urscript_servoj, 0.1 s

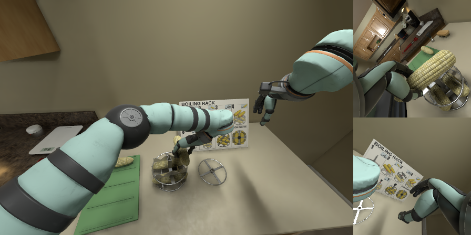R joints 144 97 -115 130 -122 96 -132, 398 -301 1232, 0 0 -100, 94 -34 0, 52, tips 13 7 104, 18 72 105, 3 71 105. L joints 114 -3 -101 55 -131 152 -74, 407 -61 1046, -2 14 -99, 12 -98 -14, 29, tips 13 -18 104, 20 -60 105, 7 -58 104. Torso joints 305. Base. Camera 117 -11 1449, 80 -7 -59, -8 -100 0
servoj([2.5147, 1.6923, -2.0013, 2.2672, -2.1293, 1.6762, -2.3102]) # right
rq_move(90) # right
set_thumb([0.013, 0.007, 0.104]) # right
set_index([0.018, 0.072, 0.105]) # right
set_middle([0.003, 0.071, 0.105]) # right
servoj([1.9832, -0.0570, -1.7601, 0.9660, -2.2818, 2.6579, -1.2856]) # left
rq_move(164) # left
set_thumb([0.013, -0.018, 0.104]) # left
set_index([0.020, -0.060, 0.105]) # left
set_middle([0.007, -0.058, 0.104]) # left
set_torso([0.305])
set_base([0.000, 0.000, 0.0000])

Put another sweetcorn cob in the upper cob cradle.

servoj([2.5144, 1.6906, -2.0011, 2.2667, -2.1289, 1.6758, -2.3093]) # right
rq_move(89) # right
set_thumb([0.013, 0.006, 0.105]) # right
set_index([0.018, 0.071, 0.105]) # right
set_middle([0.003, 0.072, 0.105]) # right
servoj([1.9178, -0.0827, -1.7761, 0.8898, -2.2847, 2.6385, -1.2451]) # left
rq_move(212) # left
set_thumb([0.018, -0.057, 0.086]) # left
set_index([0.017, -0.037, 0.097]) # left
set_middle([0.004, -0.038, 0.095]) # left
set_base([0.000, 0.000, 0.0001])
